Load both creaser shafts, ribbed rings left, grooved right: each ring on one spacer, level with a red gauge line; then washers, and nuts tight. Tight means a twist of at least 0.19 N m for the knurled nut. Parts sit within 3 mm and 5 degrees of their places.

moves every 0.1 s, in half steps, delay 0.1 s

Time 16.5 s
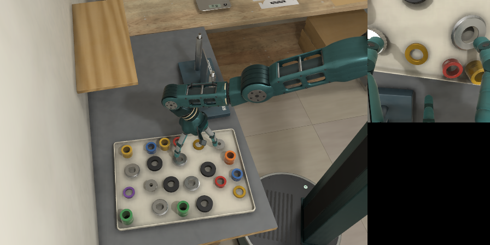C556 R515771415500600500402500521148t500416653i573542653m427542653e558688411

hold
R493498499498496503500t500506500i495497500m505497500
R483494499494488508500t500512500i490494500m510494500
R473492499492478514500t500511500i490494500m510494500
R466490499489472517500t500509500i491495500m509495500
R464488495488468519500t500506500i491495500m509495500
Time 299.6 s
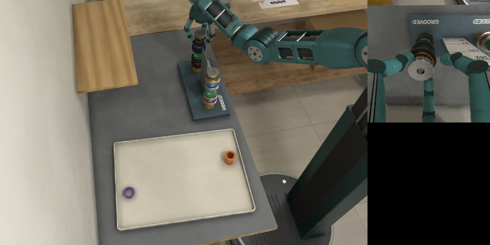C556 R525727503499600501468501405047t500465653i526515652m473515653e567684442

R510502513t500507498
R496502528t500504499
R492500537t500501500
R497498543t500499501m503498499
R498498539t500498501
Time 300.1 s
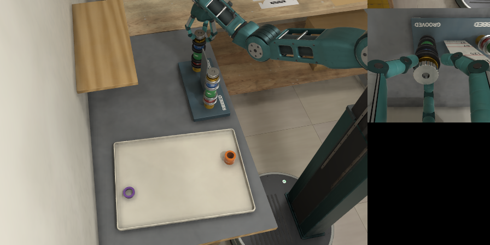C556 R525727508500600500468500405047t500472652i527515652m469518654e566679446

R489498527t500497501m506496498
R484498505t500498500m506496498
R478498483m502499499
R471500472m499500500
R461500475i496498499
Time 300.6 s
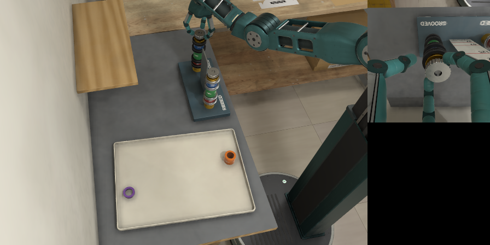C556 R522727509500600500468500405048t500469652i531518654m474515652e563673447

R467500477i494497498
R483500477i493496498
R505500481i493496498
R529500489i499499500
R541502489i501501501
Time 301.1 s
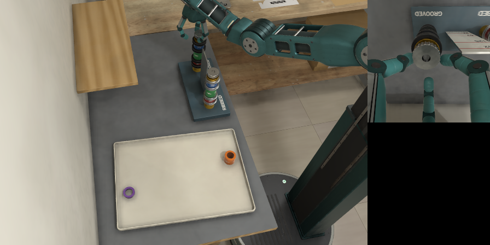C556 R519727505499600501468501405047t500465653i525514652m473515652e563677444

R542502479t500505499
R533500480t500507499
R525500494
R510500513t500507499
R496502528t500505499
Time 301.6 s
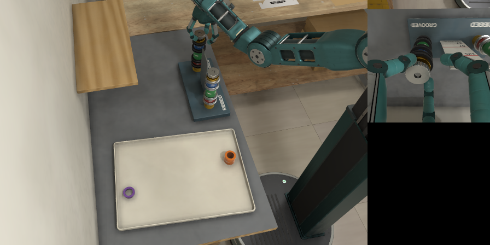C556 R526727503500600500468500405045t500470653i526515653m472516652e567684442

R493500538t500501499
R498500542t500499500m503498500
R499500537t500497500m505497500
R490498525m506496499
R482498504m506496499
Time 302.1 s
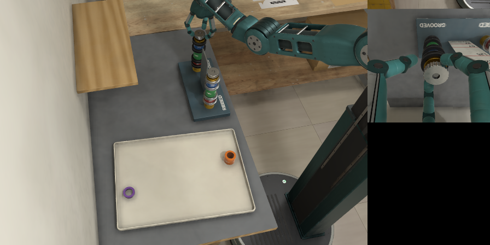C556 R524727512500600500468500405046t500470652i528516653m472516653e565674448

R476498482m503498499
R471500472m499500500
R466500476i496498498
R469500478i495497498
R482500478i493496498
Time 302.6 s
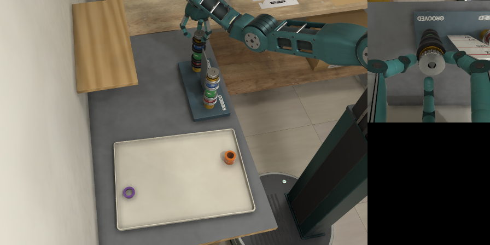C556 R518727506500600500468500405047t500469652i530517653m474515652e561672446

R505500481i494497498
R527500488t500501500i498499500
R540502488i501501501
R542502479t500505499
R533500480t500507499
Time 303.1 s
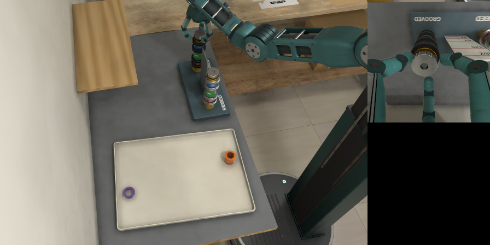C556 R523727504499600501468501405048t500464653i526515652m473515653e566682442

R525500494t500508498
R512500514t500508498
R496502528
R491500528
Rt500501500
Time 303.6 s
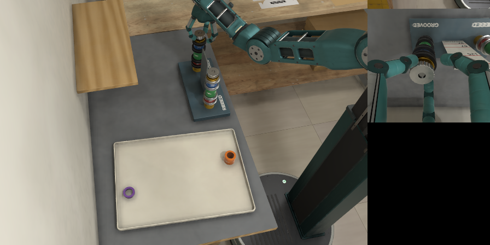C556 R525727505500600500468500405045t500472652i526515653m470517653e567682443

Rt500500501m504498499
Rt500497501m505497499
Rm506497498
R503500502t500497500
R504500511m507496498
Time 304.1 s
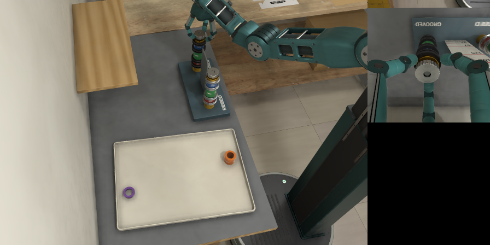C556 R525727506500600500468500405047t500470652i526515653m470517653e566680445

R505500526m507496498
R501500531m508495498
R492498527m509495497
R484498508
R480498487
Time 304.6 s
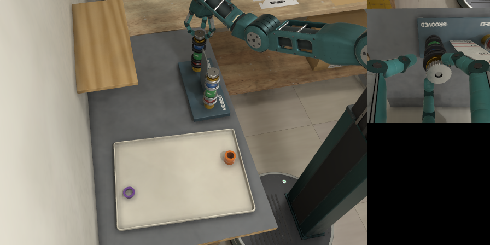C556 R523727512500600500468500405046t500469652i530517654m476514651e564673448

R472500474
R462500471i495497498m501499500
R465500473i493496498m499501501
R483500477i492495497m496502502
R506500482m495503502
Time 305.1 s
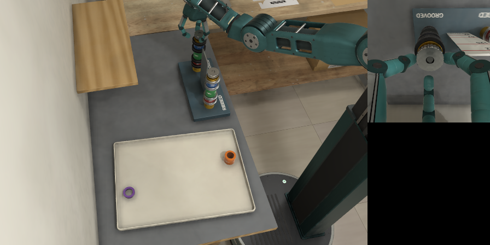C556 R517727505500600501468501405043t500468653i526515652m477513651e561673445

R530502490i499500500
R541502489i502501501
R542502479t500505499
R532500479t500506499
R522500494t500507499
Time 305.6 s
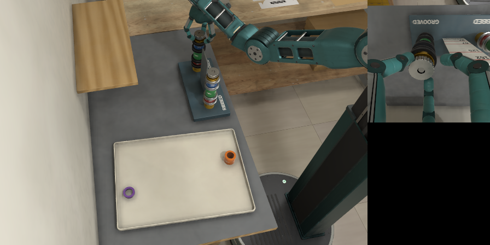C556 R525727503499600501468501405048t500465653i526515652m473516653e567684442

R510500513t500507498
R496502528t500505499
R492500537t500501499
R497500543t500499500m503498499
R499500537m505497498
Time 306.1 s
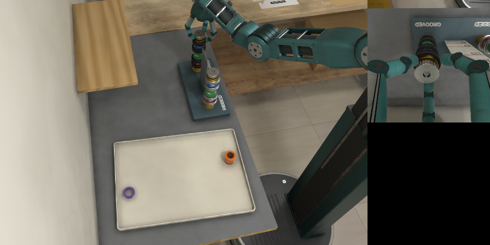C556 R525727508500600500468500405047t500471652i526515652m469518654e566678446

R489500524t500498501
R482498504m506497498
R478496483m503498500
R471498472t500499500m500500501
R462500473i496498499m498501501
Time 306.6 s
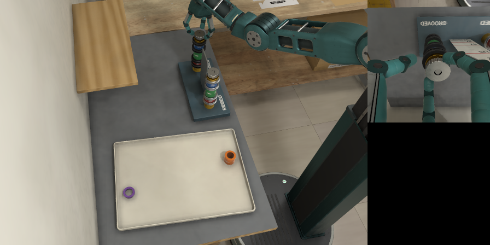C556 R522727509500600500468500405047t500469653i531518653m475515652e563673447

R467500477i494497499
R483500479i493496498
R506500482i493496498
R529500489i499499500
R541500489i501501501
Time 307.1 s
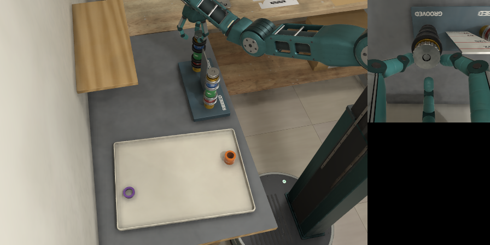C556 R519727505499600501468501405047t500465653i525514652m473516653e563677444

R542502479t500505499
R533500480t500506499
R525500494t500507499
R511500511t500507499
R496502528t500504499
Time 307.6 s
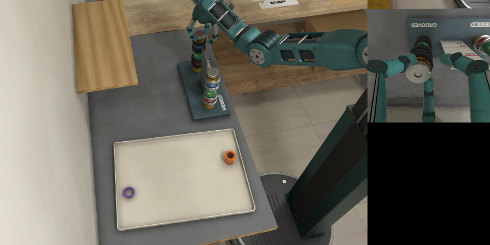C556 R526727503500600500468500405045t500470653i526515653m471516653e568684442

R492502537t500499500
R497500543m503498499
R498500539m505497499
R490498525t500499500m506496498
R482498504t500499500m506496498
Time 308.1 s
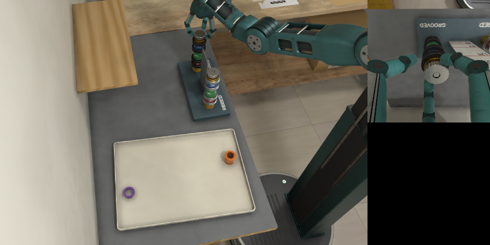C556 R524727512500600500468500405046t500470652i528516653m472516653e565674448

R478498483m502499499
R471498472i498499499m499500501
R462500473i496498498
R466500476i495497498
R482498478i493496498
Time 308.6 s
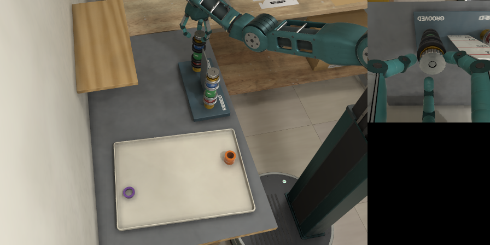C556 R518727506500600500468500405048t500469652i530517653m473515653e561672446

R506500482i494496498
R529500489i499499500
R540500488i501501501
R542502479t500505499i502501501
R535502481t500507499
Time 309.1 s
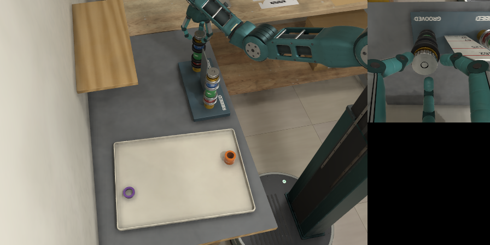C556 R523727504500600501468501405049t500464654i526515652m473515653e566682442

R526500495t500508498
R510500513t500507498
R496502528
R492500537t500499500
R496498545m503498499
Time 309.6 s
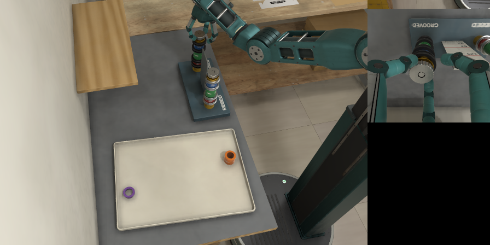C556 R525727506500600500468500405047t500471652i527515652m469518654e566680445

R498498539t500498501m505497498
R492498524
R483498502m506497498
R476498482t500499500m502499499
R478500476m500500501
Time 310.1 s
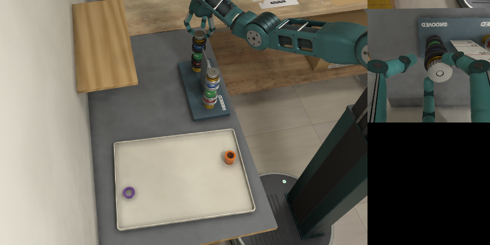C556 R523727511500600500467500405047t500469653i530518653m475515652e564673448

R482500484i496498499m499501501
R489500494i495497499
Ri494497498
Ri493496498
R490500497i492495498
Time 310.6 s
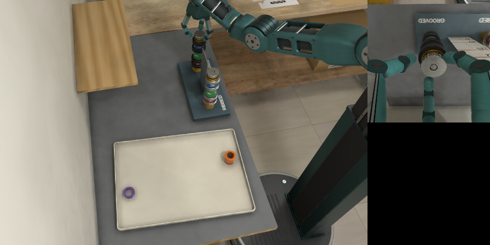C556 R521727508500600500468500405049t500468653i531518653m474515653e563674447

R476500492
R471498485i491495498
R483498479i490494497
R502500481
R524502488t500501500i494497498
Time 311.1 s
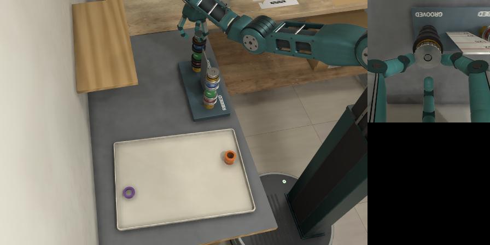C556 R517727505500600501468501405044t500466653i523513651m474515653e562675444

R537502488i498499499
R543502480t500505499
R530500488t500508498i501501500
R504500511t500509498i504503502
R486500525498480499500t500508498i505503502
